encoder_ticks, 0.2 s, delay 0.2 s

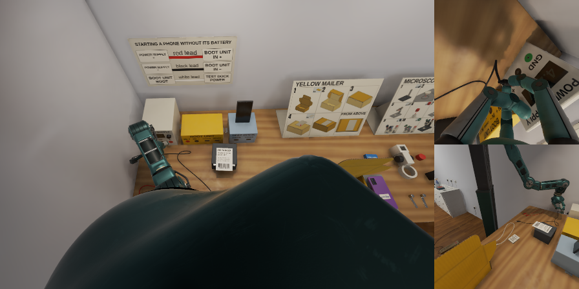R joints 9 25 71 6 -105 32, 553 -104 81, 38 -32 -87, 66 -56 49, 19, tips 0 29 104, 11 6 150, -11 6 151. Torso joints 745. Base. Head -42 62. Camera 78 -43 861, 35 -31 -88, -67 -74 0
2153,2330,2858,2112,853,2412,19,0,29,104,11,6,150,-11,6,151,745,0,0,2048,1571,2753

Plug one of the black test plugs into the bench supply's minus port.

2151,2384,2684,2119,961,2409,4,0,29,103,0,0,144,0,-1,145,745,0,0,2048,1573,2753
